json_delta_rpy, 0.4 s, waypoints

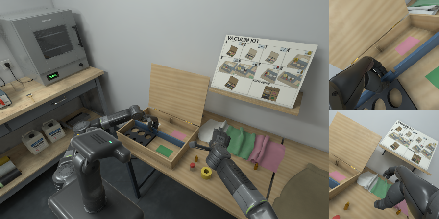R 577 -176 239, 42 27 -86, 88 12 47, 79, tips 14 0 124, 24 93 125, 6 93 125, -10 40 66, -21 39 60. L 635 260 52, -3 -7 -100, -99 14 2, 16, tips 15 -29 125, 21 -61 125, 4 -60 125, -12 -58 122, -28 -55 109. Base. Camera -26 -366 903, 63 49 -60, 58 -81 -6

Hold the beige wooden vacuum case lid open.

{"right": {"position": {"x": 0.1, "y": -0.2, "z": -0.2}, "thumb": {"thumb_x": 0.1, "thumb_y": 0.1, "thumb_z": 0.0}, "index": {"index_x": 0.0, "index_y": 0.7, "index_z": -0.1}, "middle": {"middle_x": 0.0, "middle_y": 0.2, "middle_z": 0.0}, "ring": {"ring_x": -0.1, "ring_y": 0.0, "ring_z": -0.2}, "little": {"little_x": -0.5, "little_y": 0.0, "little_z": -0.5}}, "left": {"position": {"x": 0.1, "y": -0.1, "z": 0.2}, "grip": 0.39, "thumb": {"thumb_x": 0.0, "thumb_y": 9.5, "thumb_z": -0.9}, "index": {"index_x": 0.0, "index_y": -11.9, "index_z": 0.0}, "middle": {"middle_x": 0.0, "middle_y": -11.9, "middle_z": 0.0}, "ring": {"ring_x": 0.0, "ring_y": -15.2, "ring_z": 0.1}, "little": {"little_x": 0.3, "little_y": -19.3, "little_z": 0.7}}}
